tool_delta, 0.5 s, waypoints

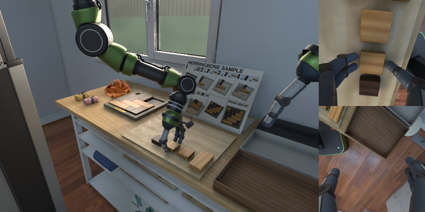R 297 195 343, 0 100 0, 100 0 -6, 126, tips 0 -75 146, 12 74 147, -12 74 147. L 47 457 633, 2 100 2, -66 3 -75, 55, tips 0 37 145, 12 -35 146, -12 -36 147. Base. Camera 1269, 0 42 91, 100 1 0

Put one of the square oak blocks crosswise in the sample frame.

R500500500 L500500501500500500484t500492500i500509500m500509500 B500500500
